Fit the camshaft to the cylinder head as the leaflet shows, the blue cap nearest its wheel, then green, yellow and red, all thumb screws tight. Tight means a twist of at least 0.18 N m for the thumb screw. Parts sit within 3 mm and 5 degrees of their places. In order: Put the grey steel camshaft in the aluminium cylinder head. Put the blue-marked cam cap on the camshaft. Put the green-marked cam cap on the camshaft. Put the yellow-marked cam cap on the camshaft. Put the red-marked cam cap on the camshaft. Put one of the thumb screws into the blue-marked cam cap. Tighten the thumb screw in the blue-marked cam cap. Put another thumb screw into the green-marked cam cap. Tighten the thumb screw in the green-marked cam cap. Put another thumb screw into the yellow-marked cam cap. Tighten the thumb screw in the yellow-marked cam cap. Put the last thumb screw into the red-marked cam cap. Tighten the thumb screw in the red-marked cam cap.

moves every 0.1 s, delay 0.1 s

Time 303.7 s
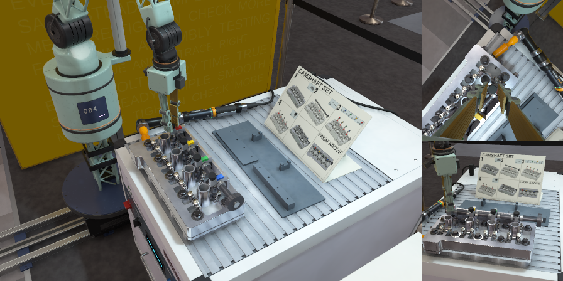C539 R462702524500600500547500588032e425510554

R500499500500464500500
R500500500500458499500
R500500500500457499500
R500500500500457500500
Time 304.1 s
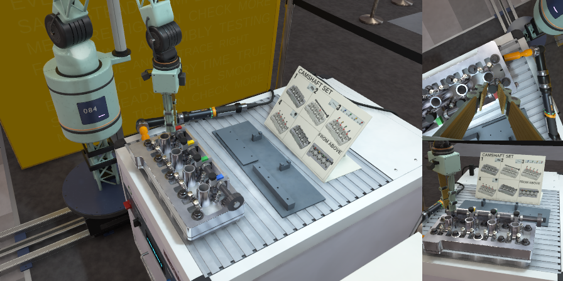C539 R462702524500600500499500600032e424509554

R500499500500457500500
R500500500500458500500
R499500500500458500500
R500500500500458500500
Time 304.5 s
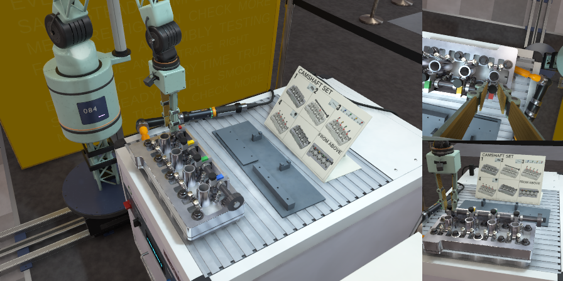C539 R462701524500600500448500585032e424509555

R500500500500457500500
R500500500500457500500
R500500500500458500500
R500500500500458500500
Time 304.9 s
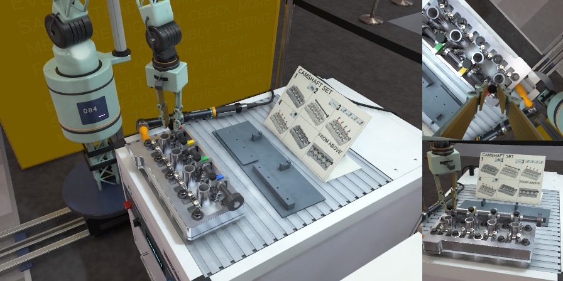C539 R462701524500600500408500539032e424509555

R500499500500457500500
R500499500500457500500
R500500500500458500500
R500500500500458500500
